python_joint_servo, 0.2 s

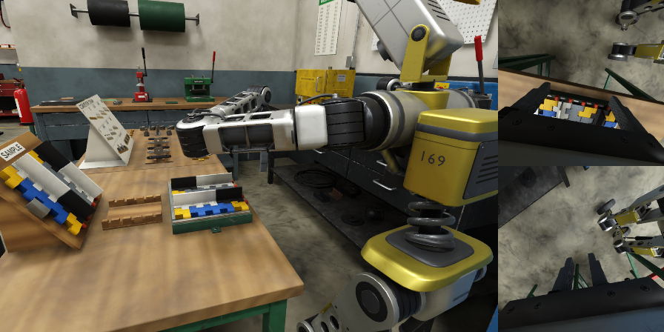R joints 86 64 -72 138 -81 101 9, 291 -215 153, 0 0 -100, -91 41 0, 28. L joints 74 54 -66 116 86 -104 -38, 392 218 122, 0 0 -100, -99 13 0, 110. Torso joints 406. Base. Camera -355 612 412, 85 -41 -34, -43 -90 2
right.servo_j([1.494, 1.118, -1.259, 2.412, -1.412, 1.759, 0.158])
right.gripper.move(0.028)
left.servo_j([1.285, 0.938, -1.152, 2.031, 1.503, -1.812, -0.656])
left.gripper.move(0.110)
torso.move(0.406)
base.move(0.000, 0.000, 0.000)

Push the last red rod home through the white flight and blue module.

finish()
